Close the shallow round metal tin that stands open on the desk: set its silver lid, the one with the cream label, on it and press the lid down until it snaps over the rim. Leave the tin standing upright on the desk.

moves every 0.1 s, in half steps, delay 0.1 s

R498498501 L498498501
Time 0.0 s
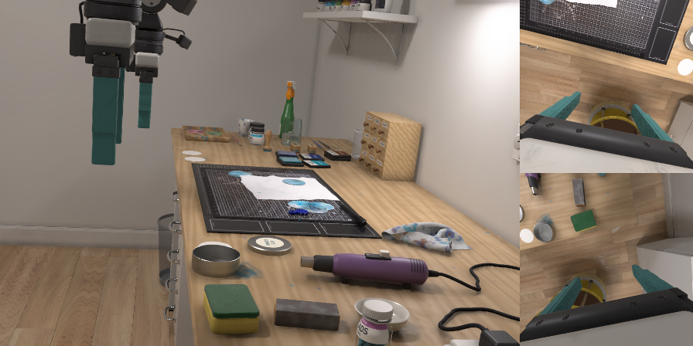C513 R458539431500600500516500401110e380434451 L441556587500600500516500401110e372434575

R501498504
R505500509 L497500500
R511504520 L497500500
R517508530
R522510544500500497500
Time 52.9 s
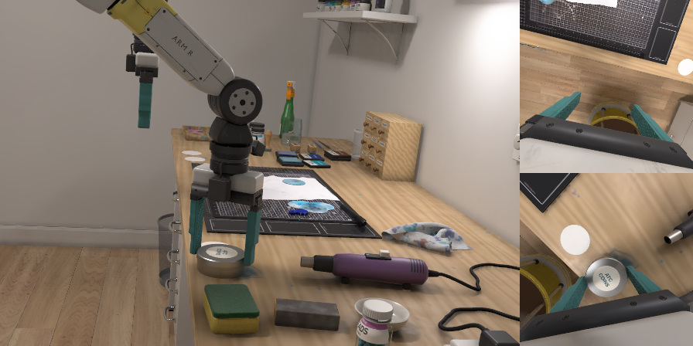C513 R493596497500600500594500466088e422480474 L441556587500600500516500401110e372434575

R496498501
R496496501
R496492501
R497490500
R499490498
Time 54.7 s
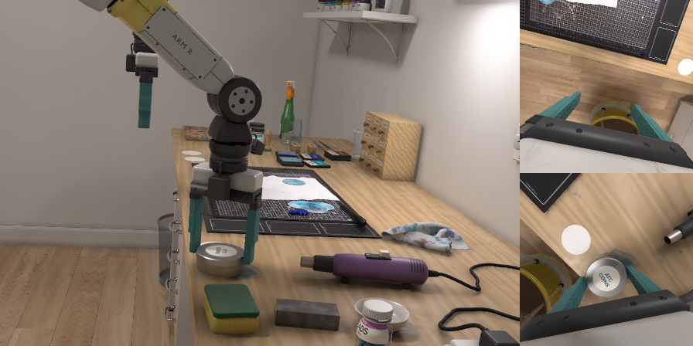C513 R493595497500600500594500467088e422479474 L441556587500600500516500401110e372434575

hold
hold
R498500501500500500522
hold
hold
R499498498
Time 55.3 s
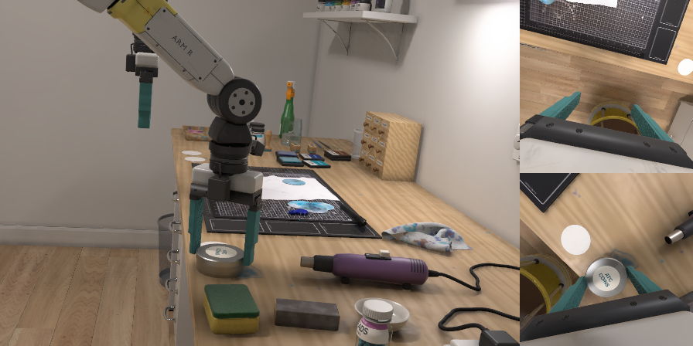C513 R493596497500600500594500467095e422479474 L441556587500600500516500401110e372434575

R499496498
R497492500
R498486501
R500474500e498496491
R499462498
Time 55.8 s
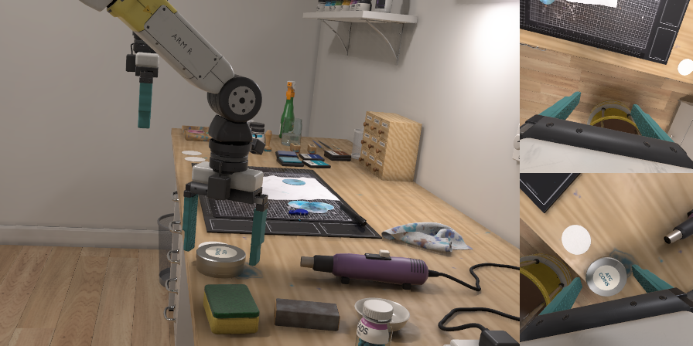C513 R493595498500600500594500467110e421478474 L441556587500600500516500401110e372434575

R497454497
R497450500
R496446498
R494442499
R492442496
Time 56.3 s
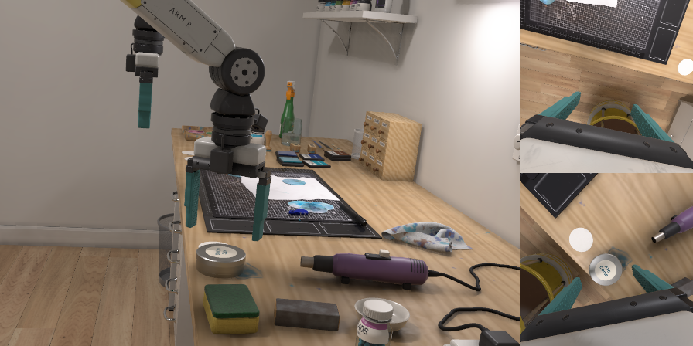C513 R493583497500600500594500467110e418472472 L441556587500600500516500401110e372434575

R487444493
R481446489
R479446486
R472452481
R468458479
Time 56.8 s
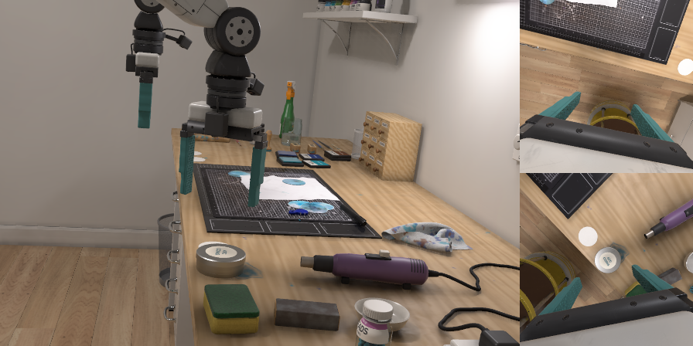C513 R489568495500600500594500467110e412462470 L441556587500600500516500401110e372434575

R470464478
R474472480
R482480487
R488486492
hold
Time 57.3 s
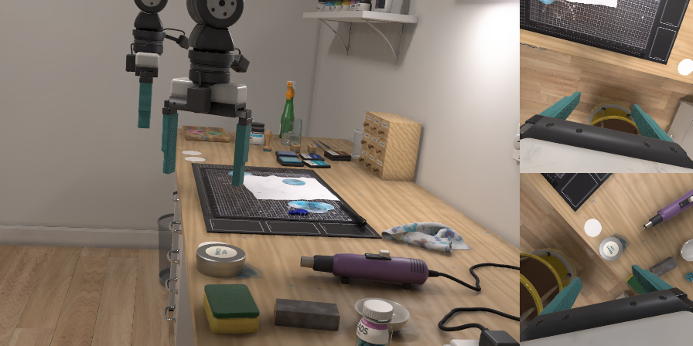C513 R483559490500600500594500466110e406453466 L441556587500600500516500401110e372434575

hold
hold
hold
R497498500
hold
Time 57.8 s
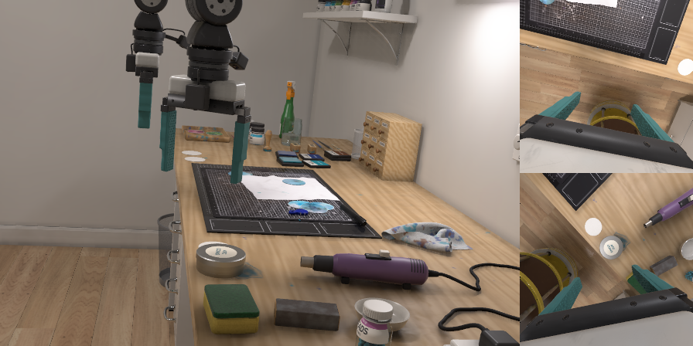C513 R482558489500600500594500467110e405452466 L441556587500600500516500401110e372434575

hold
hold
hold
hold
hold
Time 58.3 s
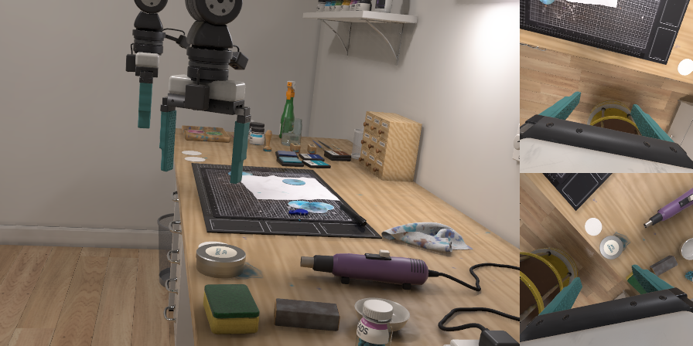C513 R482558489500600500594500467110e405452466 L441556587500600500516500401110e372434575

done
